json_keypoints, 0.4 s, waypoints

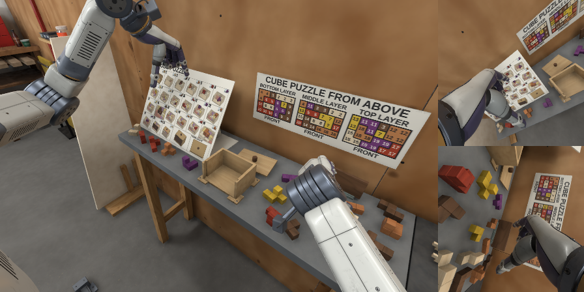R 667 -189 110, 64 -49 -60, 58 81 -5, 72, tips 15 -12 123, 15 106 124, 6 44 74, -10 40 66, -22 39 60. L 573 272 313, 0 0 -100, -100 0 0, 72, tips 15 12 123, 15 -106 124, 6 -44 74, -10 -40 66, -22 -39 60. Camera 198 -224 516, 62 53 -59, 65 -76 0
{"right": {"points": [590.2, -129.9, 181.6, 639.7, -226.0, 112.2, 693.3, -151.3, 108.0], "thumb": [15.1, -12.3, 123.0], "index": [15.3, 105.6, 123.8], "middle": [6.0, 43.8, 74.5], "ring": [-9.8, 40.4, 66.3], "little": [-21.7, 39.1, 60.0]}, "left": {"points": [573.3, 271.8, 433.3, 527.3, 271.7, 313.3, 619.3, 271.7, 313.2], "thumb": [15.1, 12.3, 123.0], "index": [15.4, -105.5, 123.8], "middle": [6.0, -43.8, 74.5], "ring": [-9.8, -40.4, 66.3], "little": [-21.7, -39.1, 60.0]}}

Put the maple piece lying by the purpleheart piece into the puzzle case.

{"right": {"points": [599.2, -192.7, 209.1, 604.2, -264.6, 102.9, 671.7, -203.5, 103.8], "thumb": [14.9, -11.9, 123.1], "index": [15.6, 105.6, 124.2], "middle": [5.8, 43.4, 75.2], "ring": [-9.8, 40.6, 66.5], "little": [-21.3, 39.8, 60.8]}, "left": {"points": [573.0, 271.4, 433.3, 527.1, 271.4, 313.3, 618.8, 271.4, 313.3], "thumb": [15.0, 12.0, 123.1], "index": [15.6, -105.7, 124.2], "middle": [5.8, -43.5, 75.2], "ring": [-9.8, -40.6, 66.5], "little": [-21.3, -39.8, 60.8]}}
